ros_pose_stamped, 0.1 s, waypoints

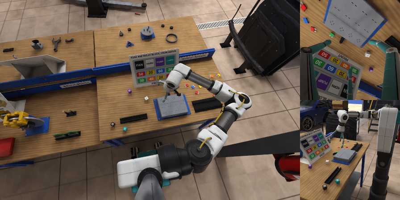R 501 -227 181, 25 0 -97, -7 100 -1, 141, tips 0 -77 200, 66 39 200, -66 39 200. Base. Camera 34 -23 1136, 40 -7 -91, -18 -98 -1
pose: {position: {x: 0.5012, y: -0.2273, z: 0.1811}, orientation: {x: -0.036, y: 0.991, z: -0.002, w: 0.126}}
gripper: {position: 0.1409}
thumb: {thumb_x: 0.0000, thumb_y: -0.0768, thumb_z: 0.1998}
index: {index_x: 0.0665, index_y: 0.0387, index_z: 0.1998}
middle: {middle_x: -0.0664, middle_y: 0.0387, middle_z: 0.1999}
base: {forward: 0.0000, left: 0.0000, turn_left: 0.000}

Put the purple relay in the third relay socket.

pose: {position: {x: 0.5587, y: -0.1069, z: 0.1694}, orientation: {x: -0.105, y: 0.987, z: -0.010, w: 0.118}}
gripper: {position: 0.1063}
thumb: {thumb_x: 0.0000, thumb_y: -0.0581, thumb_z: 0.1998}
index: {index_x: 0.0507, index_y: 0.0294, index_z: 0.1998}
middle: {middle_x: -0.0506, middle_y: 0.0294, middle_z: 0.1998}
base: {forward: 0.0000, left: -0.0007, turn_left: 0.000}
